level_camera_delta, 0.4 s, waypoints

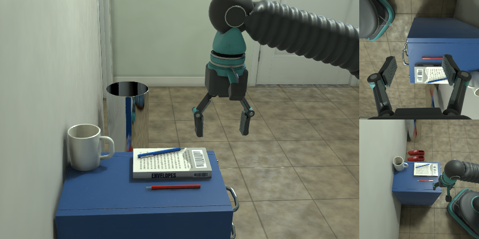R 96 384 759, 0 100 0, -99 0 -14, 78. Camera 610, 1 43 90, 100 -3 0

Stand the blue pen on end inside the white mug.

R452537560500542500483
